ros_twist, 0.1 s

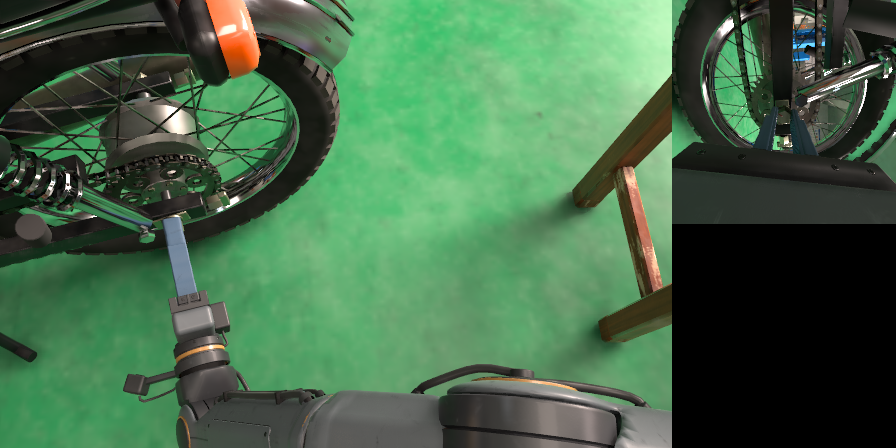R 616 737 305, 98 21 0, 5 -22 97, 23. Camera 314 511 988, 39 -1 -92, -10 -99 -4

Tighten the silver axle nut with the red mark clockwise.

twist: {linear: {x: 0.000, y: 0.000, z: 0.000}, angular: {x: 0.68, y: 0.15, z: 0.00}}
gripper: {position: 0.000}
